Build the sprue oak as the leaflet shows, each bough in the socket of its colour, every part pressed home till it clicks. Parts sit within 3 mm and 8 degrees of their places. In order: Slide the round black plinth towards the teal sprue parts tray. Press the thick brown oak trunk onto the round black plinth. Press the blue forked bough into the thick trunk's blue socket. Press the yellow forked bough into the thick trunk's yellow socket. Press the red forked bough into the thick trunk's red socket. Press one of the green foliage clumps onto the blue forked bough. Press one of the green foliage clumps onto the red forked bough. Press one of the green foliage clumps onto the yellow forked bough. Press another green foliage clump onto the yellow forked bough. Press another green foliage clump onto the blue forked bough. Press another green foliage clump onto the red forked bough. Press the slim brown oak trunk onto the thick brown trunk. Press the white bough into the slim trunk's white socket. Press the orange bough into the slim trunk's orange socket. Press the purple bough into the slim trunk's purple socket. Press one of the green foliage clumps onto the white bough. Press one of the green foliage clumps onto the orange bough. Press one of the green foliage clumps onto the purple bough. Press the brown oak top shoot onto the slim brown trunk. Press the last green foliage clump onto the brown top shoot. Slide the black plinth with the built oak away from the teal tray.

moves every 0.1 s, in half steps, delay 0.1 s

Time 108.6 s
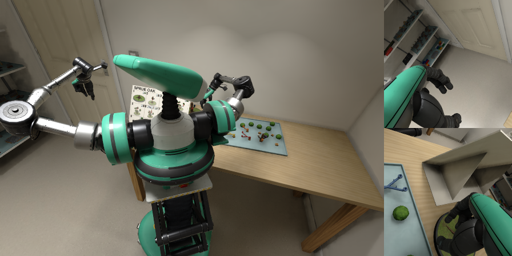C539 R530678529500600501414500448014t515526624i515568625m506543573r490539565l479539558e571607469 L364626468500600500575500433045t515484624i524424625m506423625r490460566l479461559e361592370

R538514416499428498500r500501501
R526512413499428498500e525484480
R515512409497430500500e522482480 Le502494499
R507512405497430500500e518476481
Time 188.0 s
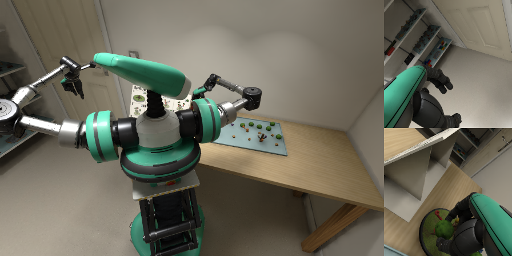C539 R514671529500600500402500522019t515524624i515570626m507545565r490542558l479541553e579615455 L349626470500600500575500434045t515484624i524424625m506423625r490460566l479461559e347592371

hold
hold
hold
R500502500t500510498i502489497m500499501r500500501
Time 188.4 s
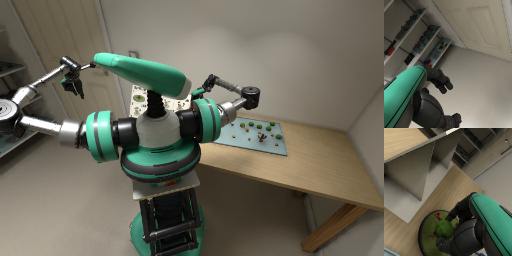C539 R512672529500600500402500520019t515524625i515570626m507545565r490542558l479541553e578615456 L349625470500600500575500434045t515484624i524424625m506423625r490460566l479461559e347592371

R502508499497500500500t500515497i502485496m499500500r500500499
R502510499m500500499l500501499
R502512499t501516496i502485496m500501498r500501498
R500510500l500501499
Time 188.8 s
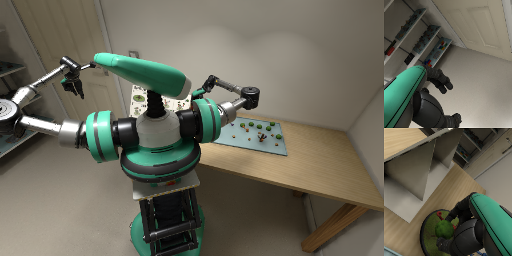C539 R513674529500600499402501520018t515524625i515569625m506545565r490542557l478541552e577615456 L349625470500600500575500434045t515484624i524424625m506423625r490460566l479461559e347592371

R500510500m500500499
R500510500
R500512500
R500510500
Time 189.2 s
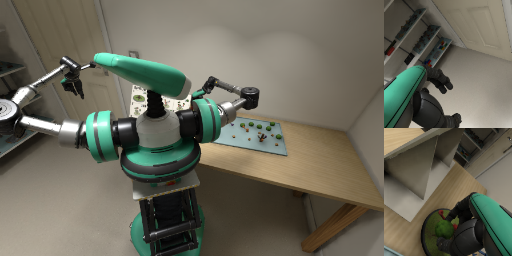C539 R513676529500600499402501520018t515524624i515569625m507545563r490543557l478542551e577616456 L349625470500600500575500434045t515484624i524424625m506423625r490460566l479461559e347592371

R500510500
R500510500
hold
hold
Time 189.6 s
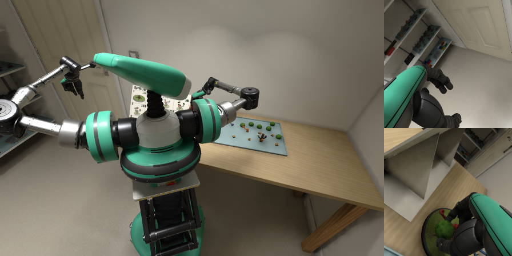C539 R513677529500600499402500520018t515523624i515568625m507545563r490543557l478542551e577616456 L349625469500600500575500434045t515484624i524424625m506423625r490460566l479461559e347592371

hold
R500502500
R500496500
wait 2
R500498500
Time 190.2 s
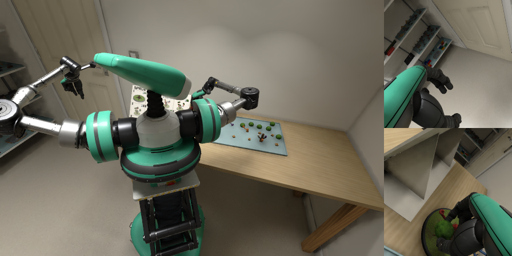C539 R513677529500600499402501520018t515523624i515568625m507545563r490543557l478542551e577616456 L349626470500600500575500434045t515484624i524424625m506423625r490460566l479461559e347592371

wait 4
R498498501
hold
hold
Rt501512498i501490498
Rt500504499i500496499
Rt500499500i500501500
Rt500499500i500501500
Rt500499500i500502500
Rt500499500i500502500
Rt500495500i500506500m500500502r500499501l500499501
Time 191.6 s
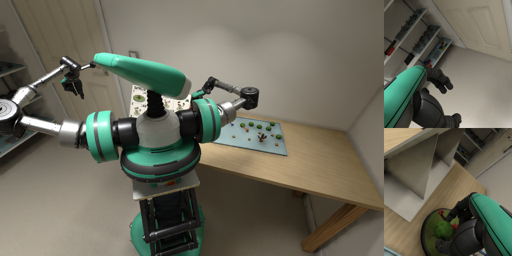C539 R512676530500600499402500520022t515520625i515570625m507545563r490543557l478542551e577616457 L349625470500600500575500434045t515484624i524424625m506423625r490460566l479461559e347592371

Rt500491500i500509500m500499505r500498503
Rt500494500m500498507r500499503l501498503
Rm500499507r500499507l501498506
Rm500500505
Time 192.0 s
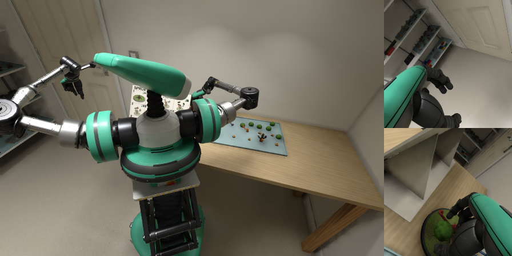C539 R512676530500600499402501520033t515513625i515579625m507543571r490541561l479539555e577616457 L349625470500600500575500434045t515484624i524424625m506423625r490460566l479461559e347592371

Ri500501500m500501503r500499505
Rr500500502l500500502
Rm500500501r500500501
R500496500
R500482500
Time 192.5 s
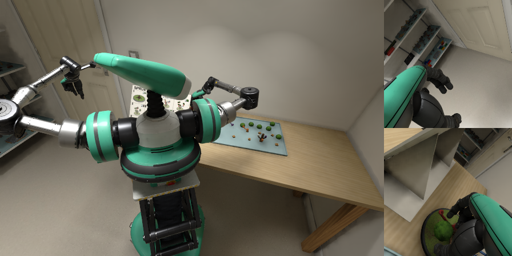C539 R512676529500600499402501520034t515513625i515580625m507544574r490540566l479539559e577616457 L349625470500600500575500434045t515484624i524424625m506423625r490460566l479461559e347592371

R504462499500502500500
R528448496500512500500
R558446493500522500500
R594464490500532500500
